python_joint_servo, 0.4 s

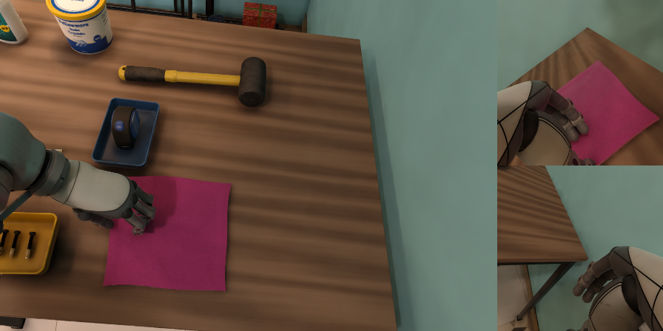R joints 14 -1 -59 127 -24 -115 50, 412 24 942, 0 0 -100, 100 1 0, 44, tips 14 21 134, 25 81 135, 6 81 135, -11 81 131. L joints 11 84 -50 114 78 -19 -15, 470 432 822, 2 -5 -100, -73 68 -5, 32, tips 15 -27 134, 25 -75 136, 6 -75 135, -11 -75 132. Torso joints 792. Camera 459 176 1414, 38 30 -87, 75 -66 9
right.servo_j([0.246, -0.022, -1.024, 2.214, -0.416, -2.005, 0.867])
right.gripper.move(0.044)
right.move_thumb(0.014, 0.021, 0.134)
right.move_index(0.025, 0.081, 0.135)
right.move_middle(0.006, 0.081, 0.135)
right.move_ring(-0.011, 0.081, 0.131)
left.servo_j([0.195, 1.458, -0.870, 1.990, 1.366, -0.326, -0.269])
left.gripper.move(0.032)
left.move_thumb(0.015, -0.027, 0.134)
left.move_index(0.025, -0.075, 0.136)
left.move_middle(0.006, -0.075, 0.135)
left.move_ring(-0.011, -0.075, 0.132)
torso.move(0.792)

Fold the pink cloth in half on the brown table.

right.gripper.move(0.043)
right.move_index(0.024, 0.080, 0.135)
left.servo_j([0.192, 1.445, -0.873, 1.979, 1.355, -0.323, -0.271])
left.move_middle(0.006, -0.074, 0.134)
